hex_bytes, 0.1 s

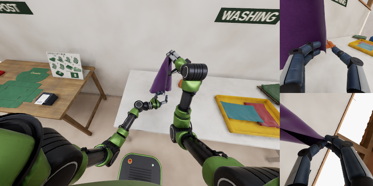R 184 320 547, -38 -4 93, -52 -82 -24, 0, tips 0 -6 146, 12 4 147, -12 3 147. L 199 638 476, 70 0 72, 72 0 -70, 29, tips 0 23 145, 12 -23 147, -12 -23 146. Base. Head 8 52. Camera 861, 0 79 61, 100 0 0

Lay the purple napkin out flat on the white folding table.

800800800800800800FF28008008008008008008008008008057FD829831801800CFD80083A81A8007D68108007DC80D800800800800800
